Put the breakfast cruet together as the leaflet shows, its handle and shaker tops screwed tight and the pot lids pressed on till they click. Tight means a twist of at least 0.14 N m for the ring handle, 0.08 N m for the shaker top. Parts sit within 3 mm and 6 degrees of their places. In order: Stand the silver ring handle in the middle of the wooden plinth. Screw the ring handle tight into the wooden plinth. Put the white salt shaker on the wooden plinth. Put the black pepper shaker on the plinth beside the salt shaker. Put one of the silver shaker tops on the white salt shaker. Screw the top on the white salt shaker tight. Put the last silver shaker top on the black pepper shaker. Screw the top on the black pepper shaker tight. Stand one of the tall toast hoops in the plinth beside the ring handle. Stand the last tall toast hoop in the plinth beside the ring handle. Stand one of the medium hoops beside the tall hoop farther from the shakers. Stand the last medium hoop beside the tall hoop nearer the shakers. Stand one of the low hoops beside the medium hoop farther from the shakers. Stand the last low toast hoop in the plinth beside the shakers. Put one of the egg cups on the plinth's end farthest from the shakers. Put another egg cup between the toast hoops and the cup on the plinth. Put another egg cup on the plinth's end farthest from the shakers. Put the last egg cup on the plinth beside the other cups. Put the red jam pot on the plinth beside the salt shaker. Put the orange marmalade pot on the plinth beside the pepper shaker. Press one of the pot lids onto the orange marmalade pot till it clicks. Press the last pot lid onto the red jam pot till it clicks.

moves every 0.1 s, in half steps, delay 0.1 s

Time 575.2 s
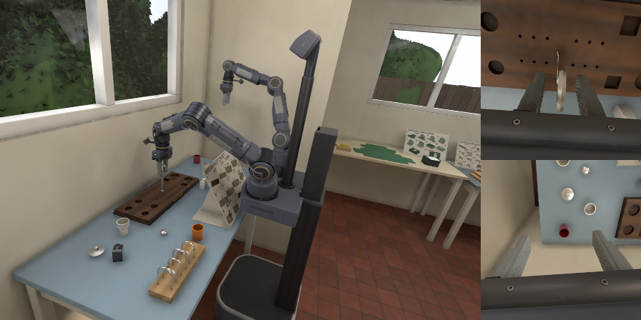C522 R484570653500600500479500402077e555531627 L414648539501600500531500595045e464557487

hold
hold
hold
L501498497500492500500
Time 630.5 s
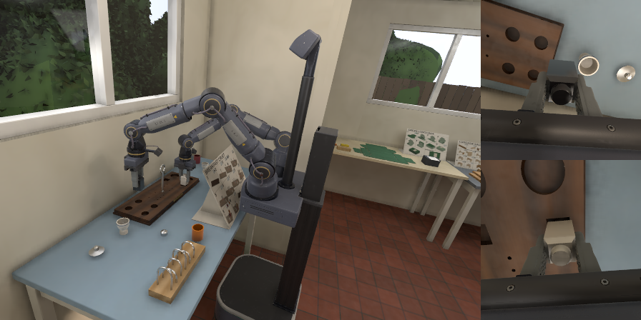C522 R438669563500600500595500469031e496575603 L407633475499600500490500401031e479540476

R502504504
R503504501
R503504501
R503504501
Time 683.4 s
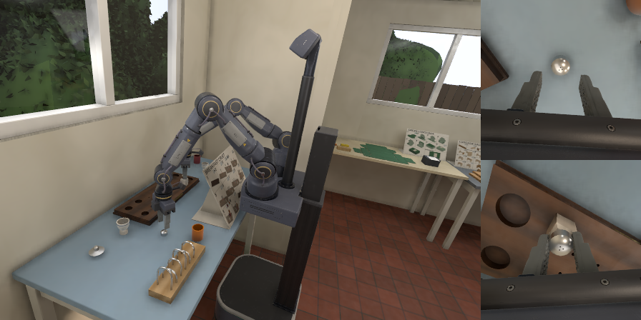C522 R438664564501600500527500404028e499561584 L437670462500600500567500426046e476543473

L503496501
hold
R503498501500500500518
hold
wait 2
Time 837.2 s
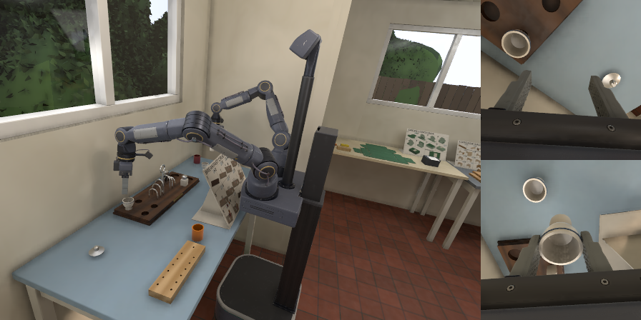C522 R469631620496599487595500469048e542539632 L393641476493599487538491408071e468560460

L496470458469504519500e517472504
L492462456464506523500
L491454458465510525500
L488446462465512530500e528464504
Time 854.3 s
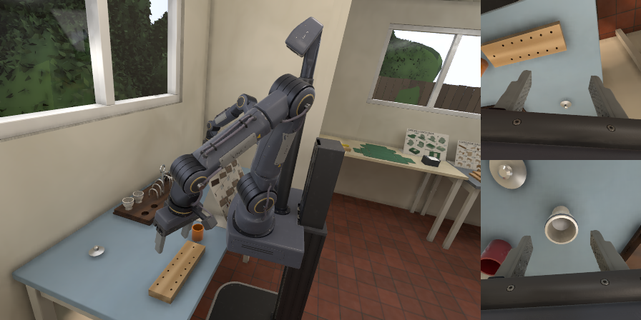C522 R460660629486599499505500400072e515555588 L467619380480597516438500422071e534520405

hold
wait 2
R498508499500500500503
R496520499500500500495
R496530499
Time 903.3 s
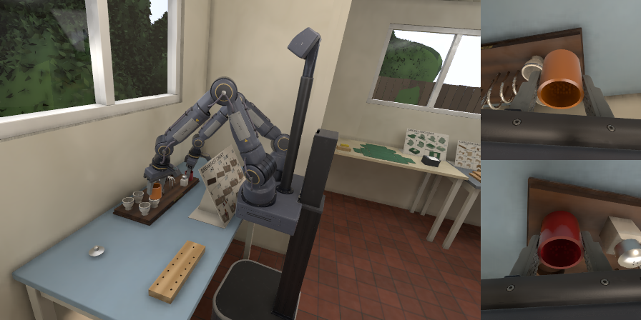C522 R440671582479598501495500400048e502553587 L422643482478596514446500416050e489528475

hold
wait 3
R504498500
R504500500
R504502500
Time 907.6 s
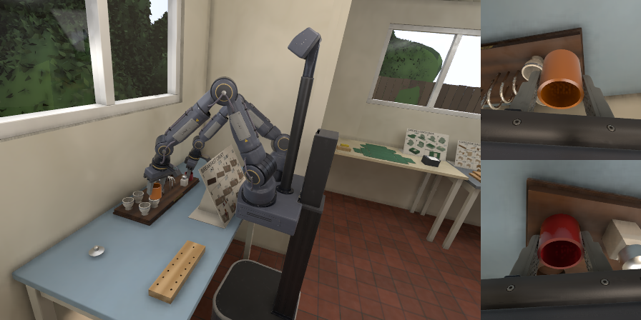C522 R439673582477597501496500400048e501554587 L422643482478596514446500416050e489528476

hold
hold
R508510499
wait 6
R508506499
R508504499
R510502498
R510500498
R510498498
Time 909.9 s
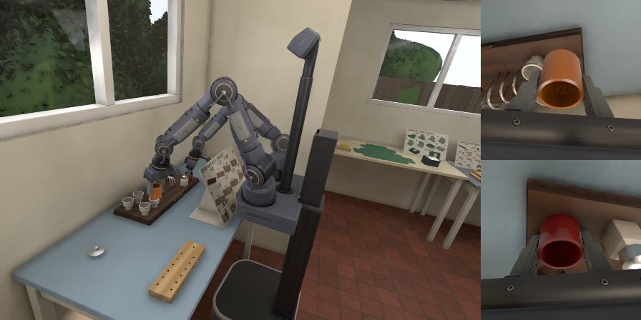C522 R439673582478597501495500400048e501554586 L422643482478596514446500416050e489528475

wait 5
R503498501500500500515
hold
hold
hold
hold
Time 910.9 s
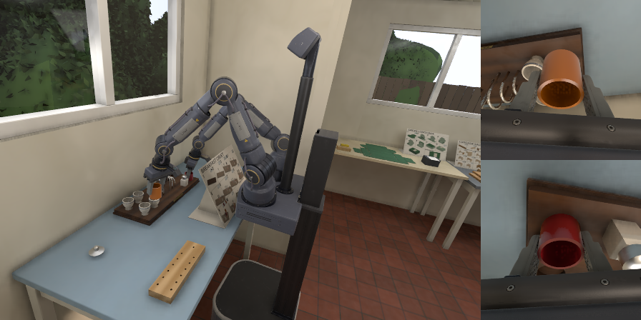C522 R439673582478597501495500400052e501554587 L422643482478596514446500416050e489528475

hold
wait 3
R502498499 L503498503
R506486500499500498500 L505498517
R511472500 L506498536
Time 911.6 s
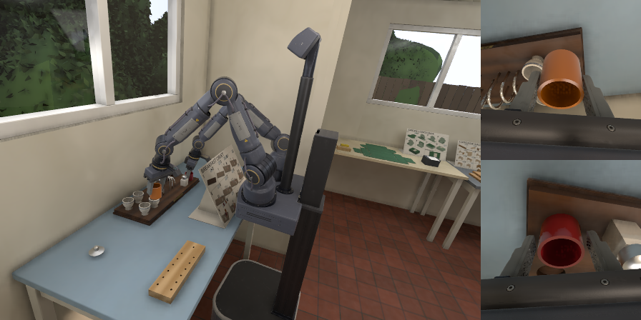C522 R440673582478598501495500400063e501554587 L422643483478596514446500416050e489528475

R511458500499500498500 L510498556
R511446500501500497503 L513498575
R513442510501502497500 L513498585
R519448525498502496496 L513498590
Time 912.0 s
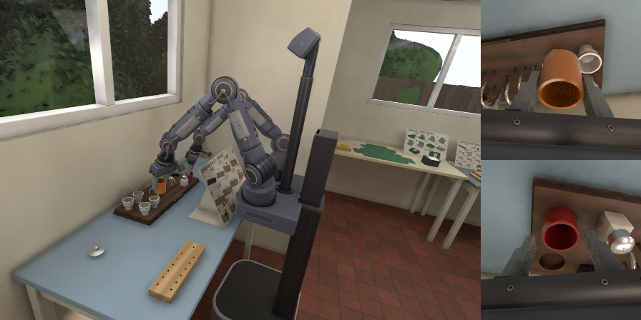C522 R441663582480598501495500400063e505548587 L424643497478597514446500416050e490528482

R526464543498504494500 L513496596
R535482555500506494490 L514494598
R539496558500506494500 L519494600
R537504554500504494500 L526496595e521508567
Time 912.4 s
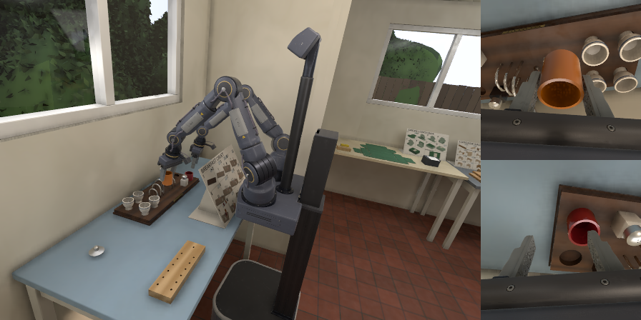C522 R447657592484599501492499400058e512543593 L427643517478597514446500416050e492529494

R540506557500504494500 L527496597
R541504559500506494495 L524496596
R539504558500506494500 L524498596
R537504554500506494497 L524498596
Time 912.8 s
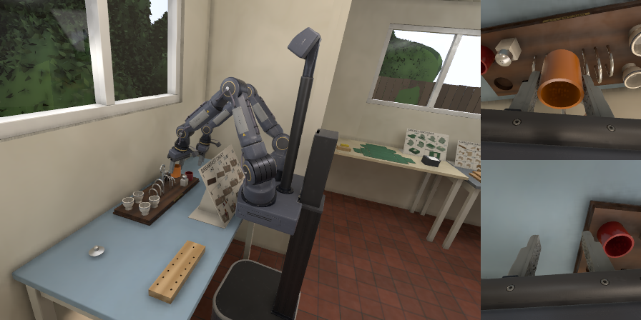C522 R456658605488599501488499401051e516542600 L432642539478597514446500416050e497530509

R537502558500506494500 L525498598
R537500558500504494500 L521498593
R534500557500504494500 L504502594
R532500556500506494495 L484508588
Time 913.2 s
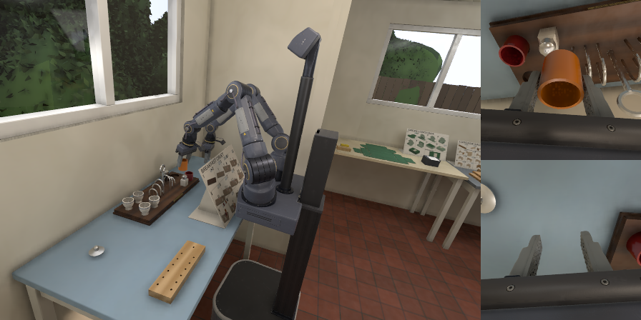C522 R463659618493600500484499401048e520543607 L436642560478597514446500416050e502535521

R534500557500506494500 L465516579e479558554
R537498560500506494497 L452518573
R541502563499506492500 L447520571
R536506561500504494500 L450526568
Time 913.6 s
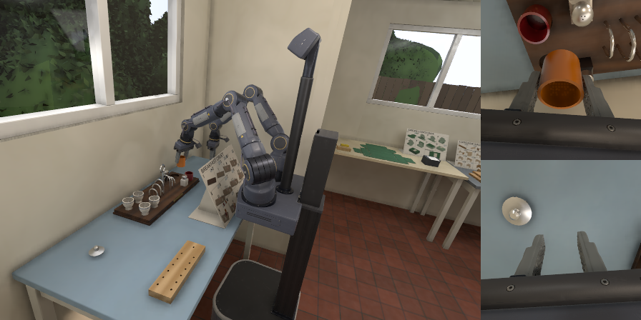C522 R471659631498600500480499402040e524544613 L427646578478597514446500416050e499547533

R531518554500504496500 L456546557
R525530546 L466564540
R518534538 L480568519
R513532531 L489566505
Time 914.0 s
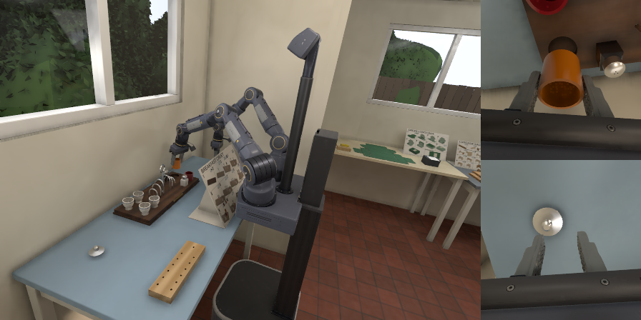C522 R477664643501600499477499403040e525547619 L419658590478597514446500416050e490563541

R509522522 L497548499
R508514514 L501532497
R505506507 L501514497
hold
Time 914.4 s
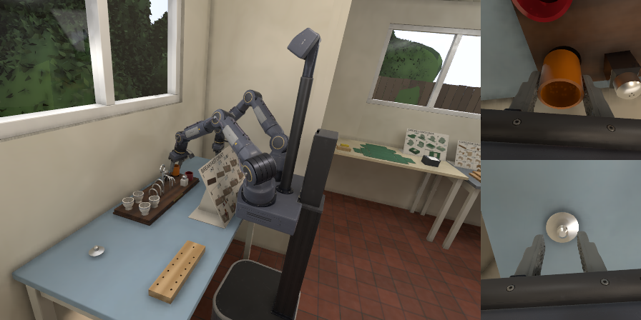C522 R479669648501600499477499403040e525552623 L418668591478597514446500416050e487571542

hold
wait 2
L500498496
R500498494 L501496493
hold
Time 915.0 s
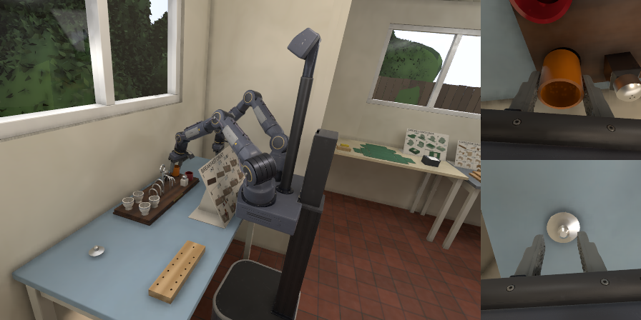C522 R479669648501600499477500403040e524552623 L418668590478597514446500416050e486571543

R500496496
hold
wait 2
L499500498
L497502499
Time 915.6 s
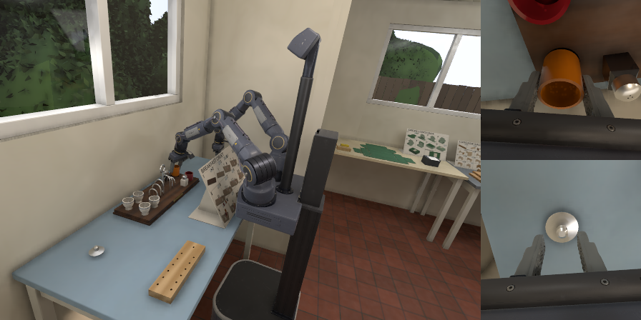C522 R479669648501600499477500403040e524552622 L418668590478597514446500416050e487571542

L497504499
L498504496
L501504497
L504502498
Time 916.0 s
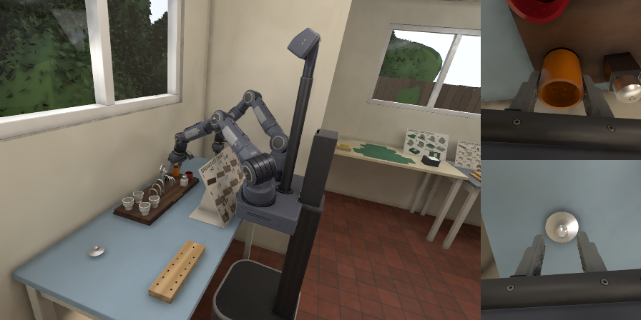C522 R479669648501600499477500403040e524552622 L417669590478597514446500416050e486572542

L504502498
L501502497
L501504497
L503504497
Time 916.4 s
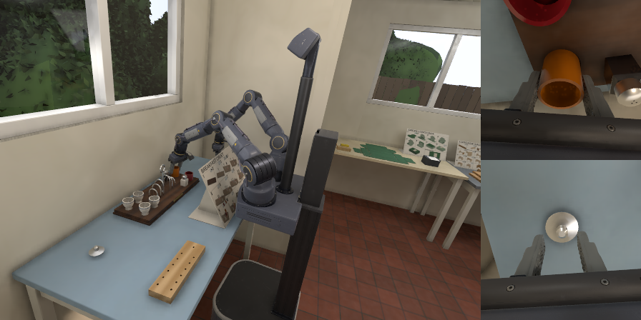C522 R479669648501600499477500403040e524552623 L417670590478596514446500416050e486573543

L503502497
R501498497 L503500497499500498500
hold
L503502497
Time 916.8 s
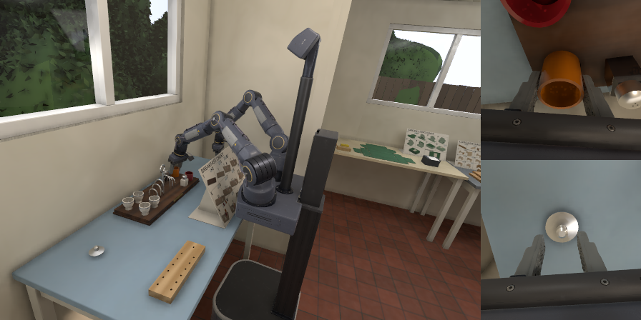C522 R479669648501600499477500403040e524552622 L417671590478596514446500416050e486573543

L503504497
hold
L503500497
hold
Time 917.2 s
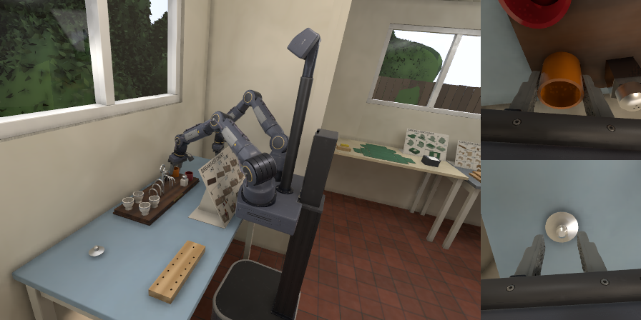C522 R478669648501600499477500403040e524552622 L417671590478597514446500416050e485574543

hold
L503502497500500500490
L503508497
L503510497
L503510497
L503510497
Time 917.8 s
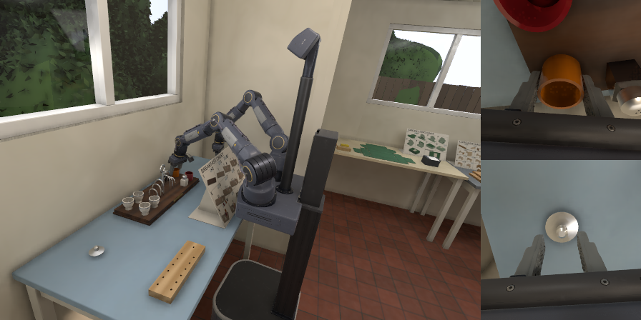C522 R478669648501600499477500403040e524552622 L417673590478596514446500416050e485575543

L503514497
L503516497
L503520497
hold
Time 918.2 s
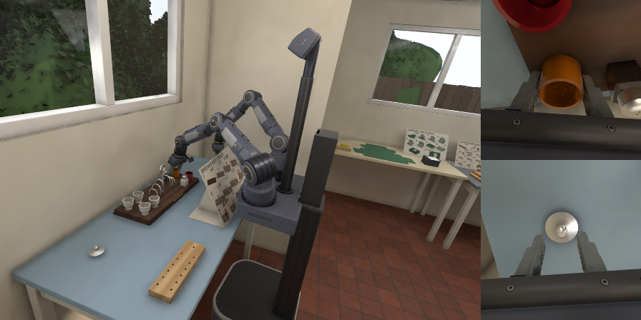C522 R479669648501600499477500403040e524552623 L417673590478597514446500416049e485575543

hold
hold
L503522497
hold
L505520496
hold
L505520496499500498500
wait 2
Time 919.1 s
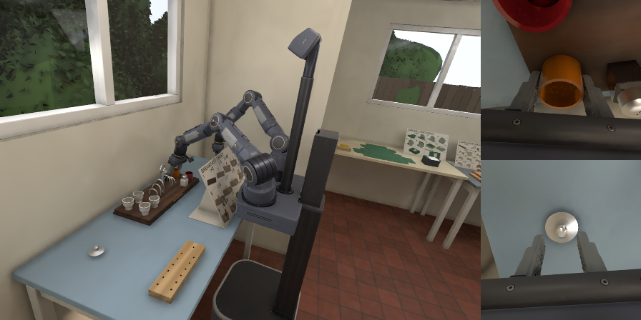C522 R479669648501600499477500403040e524552623 L417673590478596514446500416049e485576543

L504516494
L504512494
L505510496
L505508496
L505504496
L505502496
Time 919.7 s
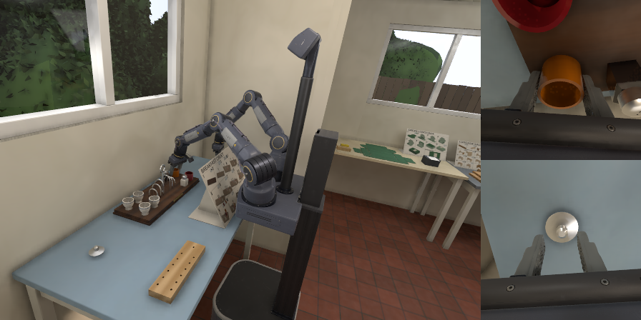C522 R479669648501600499477500403040e524552623 L417673590478596514446500416049e485575543

hold
R501498497
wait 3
L505500496
L505498496
L503496497
L503494497
hold
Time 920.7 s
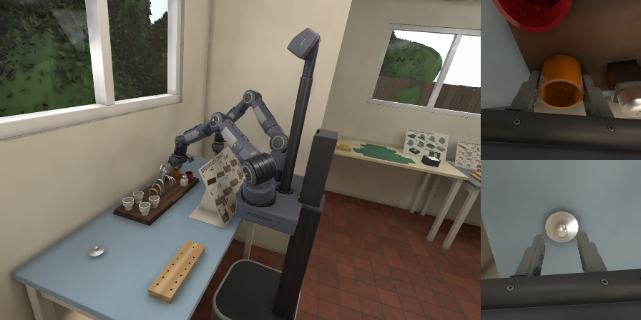C522 R478669648501600499477500403040e524552622 L417673590478597514446500416049e485575543

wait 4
L503496497500500500514
L503496497500500500513
hold
hold
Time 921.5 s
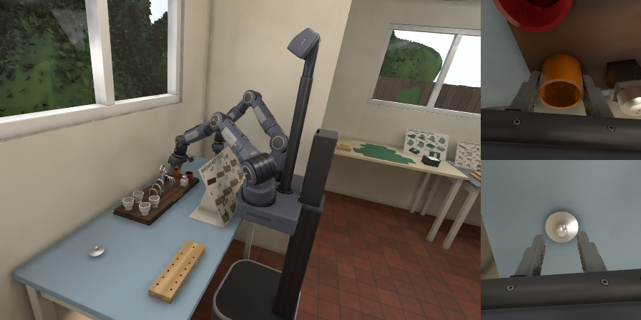C522 R478669648501600499477500403040e524552622 L417673590477596514446500416049e485575543

hold
hold
hold
hold
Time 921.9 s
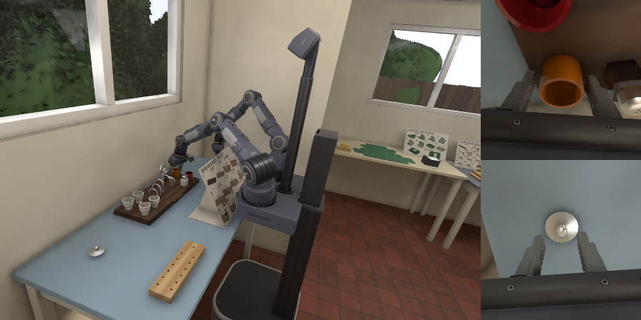C522 R478669648501600499477500403040e524552623 L417673590478597514446500416062e485574543

L503480497
R501500497 L506458498
R499500498 L505436496
R499502498 L503422492
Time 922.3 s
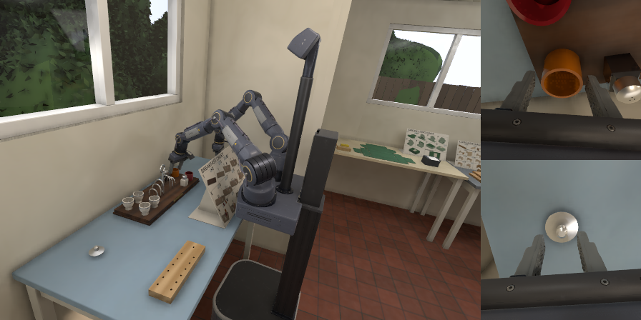C522 R478669648501600499477500403040e524552623 L418667590478597514446500416062e486572542

R498504496 L501412476499498498500
R500504496500500500503 L500412457498496496503
L495416439498492494500
R501500497 L494430427497488493496
